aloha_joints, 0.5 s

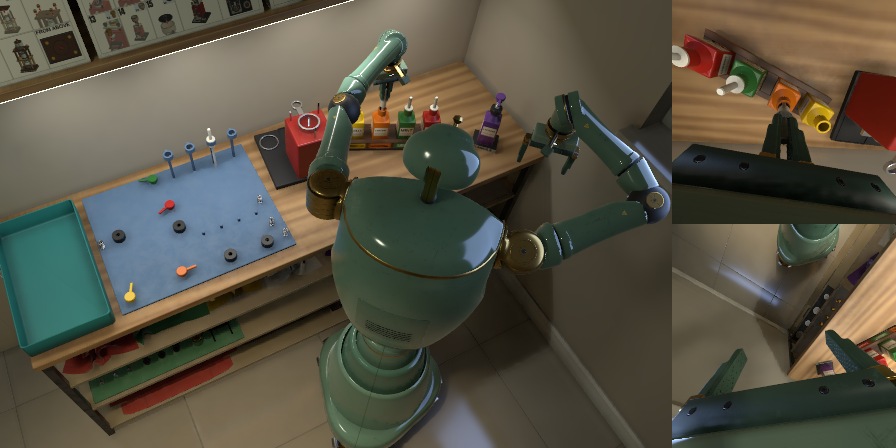R joints 126 57 -95 114 -112 127 -166, 397 -261 1186, 0 0 -100, 0 100 0, 110. L joints 90 16 -65 35 109 -121 95, 649 244 1030, 0 0 -100, -60 80 0, 9. Torso joints 351. Base. Camera -797 -26 2451, 53 15 -83, 33 -94 4
[1.571, 0.271, -1.139, 0.611, 1.902, -2.116, 1.653, 0.08, 2.198, 0.992, -1.653, 1.996, -1.953, 2.216, -2.895, 1.00, 0.351, 0.000, 0.000, 0.000]

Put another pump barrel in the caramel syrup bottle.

[1.519, 0.272, -1.142, 0.611, 1.845, -2.038, 1.607, 0.00, 2.198, 0.992, -1.653, 1.996, -1.953, 2.216, -2.895, 1.00, 0.351, 0.000, 0.000, 0.000]
